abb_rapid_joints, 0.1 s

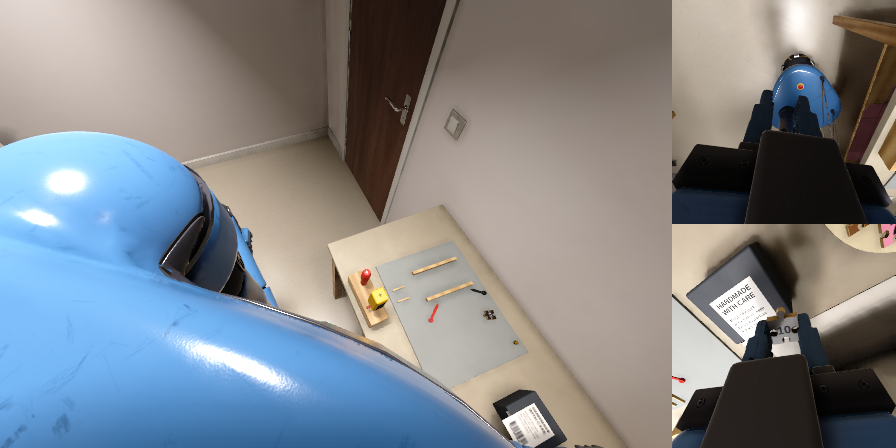R joints 67 -1 104 0 -104 -8, 215 -539 153, 0 1 -100, -86 -51 0, 32. L joints 61 -8 122 0 -113 -22, 219 471 205, 0 0 -100, 64 -77 0, 26. Torso joints 837. Base. Camera 89 35 948, 45 27 -85, 52 -86 0
T_ROB_R: MoveAbsJ [67.4,-0.5,104.1,0.3,-103.8,-8.3], vmax, fine, tool0;
T_ROB_R: g_MoveTo 31.8;
T_ROB_L: MoveAbsJ [61.5,-8.3,121.5,0.1,-113.3,-21.6], vmax, fine, tool0;
T_ROB_L: g_MoveTo 25.9;
Set_torso [836.9];
Set_base [0.0,0.0,0.0];

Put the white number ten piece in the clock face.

T_ROB_R: MoveAbsJ [72.9,5.2,97.5,-0.3,-102.9,-15.0], vmax, fine, tool0;
T_ROB_R: g_MoveTo 29.3;
T_ROB_L: MoveAbsJ [61.4,-8.3,121.6,0.0,-113.3,-21.5], vmax, fine, tool0;
